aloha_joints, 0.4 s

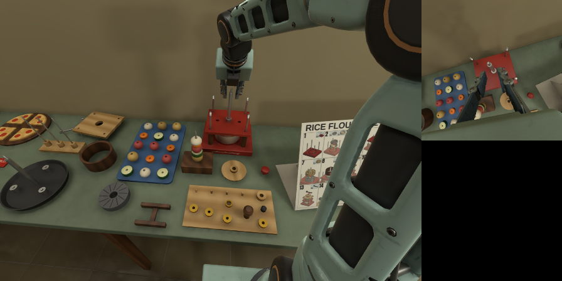R joints 12 12 32 103 -24 42 34, 583 111 273, 49 -2 -87, -4 -100 0, 30. Torso joints 379. Base. Head 4 46. Camera 0 141 637, 69 5 -72, 7 -100 0
[0.208, 0.204, 0.550, 1.793, -0.420, 0.728, 0.594, 0.22, 0.379, 0.000, 0.000, 0.000, 0.071, 0.804]

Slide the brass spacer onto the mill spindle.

[0.225, 0.172, 0.561, 1.795, -0.371, 0.753, 0.557, 0.22, 0.379, 0.000, 0.000, 0.000, 0.071, 0.804]
